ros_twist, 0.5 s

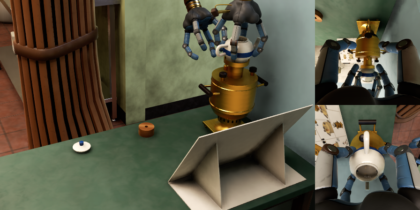R 653 84 342, 0 0 -100, -16 99 0, 95, tips 0 -58 178, 56 0 178, 0 57 178, -59 0 178. L 496 193 268, 60 -42 -68, 1 85 -53, 95, tips 0 57 179, 57 0 178, 0 -57 179, -57 0 179. Base. Camera 1138 -1309 908, -44 76 -48, 86 51 3

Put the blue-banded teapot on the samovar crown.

right_twist: {linear: {x: -0.001, y: -0.002, z: -0.012}, angular: {x: 0.00, y: 0.00, z: 0.00}}
right_gripper: {position: 0.081}
right_thumb: {thumb_x: 0.000, thumb_y: -0.020, thumb_z: 0.006}
right_index: {index_x: 0.025, index_y: 0.000, index_z: 0.010}
right_middle: {middle_x: 0.001, middle_y: 0.028, middle_z: 0.010}
right_ring: {ring_x: -0.027, ring_y: 0.002, ring_z: 0.009}
left_twist: {linear: {x: 0.000, y: 0.000, z: 0.000}, angular: {x: 0.00, y: 0.00, z: 0.00}}
left_gripper: {position: 0.095}
left_thumb: {thumb_x: 0.000, thumb_y: 0.000, thumb_z: 0.000}
left_index: {index_x: 0.000, index_y: 0.000, index_z: 0.000}
left_middle: {middle_x: 0.000, middle_y: 0.000, middle_z: 0.000}
left_ring: {ring_x: 0.000, ring_y: 0.000, ring_z: 0.000}
cmd_vel: {linear: {x: 0.000, y: 0.000}, angular: {z: 0.000}}
